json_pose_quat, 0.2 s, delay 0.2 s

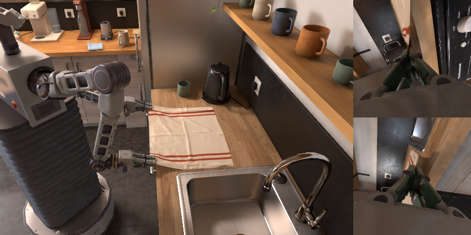R 188 -681 43, 72 -67 -16, -12 11 -99, 2. L 500 -365 31, 69 -69 -22, -16 16 -97, 2. Camera -359 -1255 898, 62 49 -61, 63 -78 1
{"right": {"position": [0.188, -0.681, 0.043], "rotation": [0.259, -0.304, 0.699, -0.594], "gripper": 0.002}, "left": {"position": [0.500, -0.365, 0.031], "rotation": [0.239, -0.300, 0.723, -0.575], "gripper": 0.002}}

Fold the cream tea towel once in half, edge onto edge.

{"right": {"position": [0.193, -0.686, 0.086], "rotation": [0.252, -0.325, 0.716, -0.563], "gripper": 0.000}, "left": {"position": [0.505, -0.369, 0.077], "rotation": [0.230, -0.304, 0.733, -0.564], "gripper": 0.000}}
